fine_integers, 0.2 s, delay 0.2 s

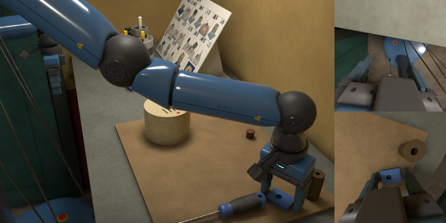R 627 -511 877, 13 7 -99, 50 -87 0, 66. L 161 211 865, 0 0 -100, 0 -100 0, 94. Base. Camera 246 -959 1406, 23 83 -51, 96 -28 -1
62749,-51122,87728,-29901,-8010,-2247,6593,16117,21112,86513,-31414,0,6,9400,0,0,0

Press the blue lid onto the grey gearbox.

62871,-51160,87644,-29918,-8007,-2261,3892,16109,21127,86488,-31417,0,4,9400,-3,3,3
